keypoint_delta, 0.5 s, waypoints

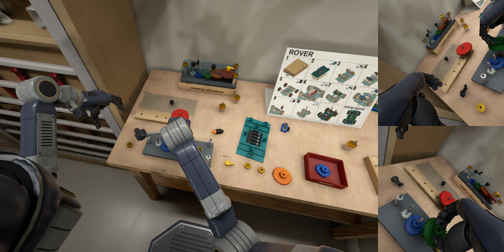R -50 584 349, 0 100 0, -6 0 100, 18, tips 16 32 123, 24 64 125, 6 64 125, -10 43 56, -22 42 51. L -292 522 405, 0 100 0, -60 0 -80, 90, tips 15 6 124, 24 -99 125, 7 -99 125, -10 -40 66, -21 -39 59. Base. Head 12 55. Camera 685, 0 82 57, 100 0 0

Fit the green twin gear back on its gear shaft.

R501505502500500514501500485t501516495i499492498m500492497r500500500l501499501 L500500500497500496503500504t500500500i500499500m500500500r500500500l500499499 B500500500 E500500
